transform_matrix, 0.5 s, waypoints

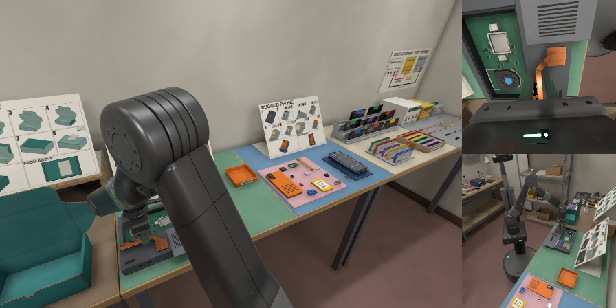R 206 499 61, 3 5 -100, -60 -80 -5, 22. Base. Camera -90 43 659, 76 38 -52, 45 -89 0
matrix: 0.800 -0.599 0.031 0.206 -0.600 -0.799 0.046 0.499 -0.003 -0.055 -0.998 0.061; gripper: 0.022
base: 0.000 0.000 0.000

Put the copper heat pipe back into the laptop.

matrix: 0.800 -0.599 0.031 0.206 -0.599 -0.799 0.047 0.499 -0.003 -0.056 -0.998 0.054; gripper: 0.000
